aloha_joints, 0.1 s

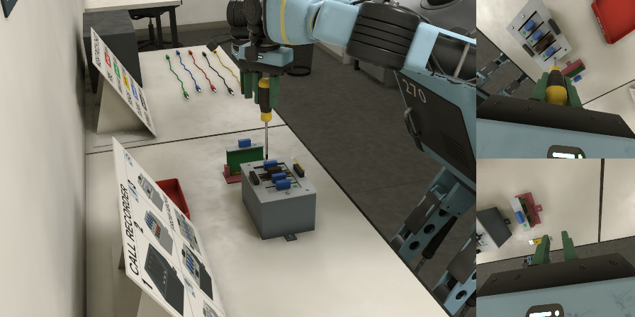R joints 121 58 -88 112 -84 96 -127, 464 -289 200, 0 0 -100, 1 -100 0, 24. L joints 137 1 -97 77 -67 87 -65, 478 -66 264, 0 -1 -100, 64 -77 1, 29. Torso joints 420. Base. Camera 794 965 702, -20 -85 -48, -97 25 -4
[2.385, 0.013, -1.701, 1.352, -1.176, 1.525, -1.141, 0.26, 2.112, 1.014, -1.530, 1.947, -1.468, 1.669, -2.208, 0.22, 0.420, 0.000, 0.000, 0.000]

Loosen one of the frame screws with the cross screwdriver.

[2.380, 0.014, -1.703, 1.355, -1.180, 1.520, -1.138, 0.00, 2.112, 1.014, -1.530, 1.947, -1.468, 1.669, -2.208, 0.22, 0.420, 0.000, 0.000, 0.000]
